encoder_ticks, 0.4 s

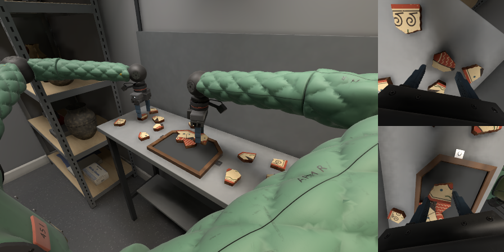R joints 110 33 -104 113 104 -81 143, 674 -28 888, -1 -1 -100, -91 -41 1, 55. L joints 112 62 -111 111 -81 84 -27, 713 365 862, 0 -1 -100, 96 28 0, 72. Torso joints 473. Base. Camera 187 -370 1286, 67 54 -51, 62 -78 -2
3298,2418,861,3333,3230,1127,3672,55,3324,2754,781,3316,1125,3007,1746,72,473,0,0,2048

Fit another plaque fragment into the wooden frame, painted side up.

3285,2288,873,3273,3239,1150,3730,45,3324,2762,777,3312,1117,3009,1759,72,473,0,0,2048
